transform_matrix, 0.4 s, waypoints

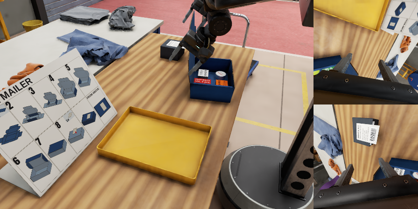R 587 -102 214, 49 21 -85, -80 -28 -53, 74. L 494 325 213, 54 1 -84, 84 7 54, 78. Base. Camera 257 1106 635, 32 -73 -60, -92 -40 0
right matrix: 0.348 -0.799 0.490 0.587 -0.937 -0.280 0.209 -0.102 -0.030 -0.532 -0.846 0.214; gripper: 0.074
left matrix: -0.067 0.841 0.537 0.494 0.997 0.071 0.014 0.325 -0.026 0.537 -0.843 0.213; gripper: 0.078
base: 0.000 0.000 0.000

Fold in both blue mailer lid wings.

right matrix: 0.352 -0.796 0.493 0.597 -0.936 -0.282 0.212 -0.100 -0.029 -0.536 -0.844 0.216
left matrix: -0.063 0.839 0.540 0.505 0.998 0.066 0.012 0.326 -0.026 0.540 -0.842 0.215
base: 0.000 0.000 -0.001
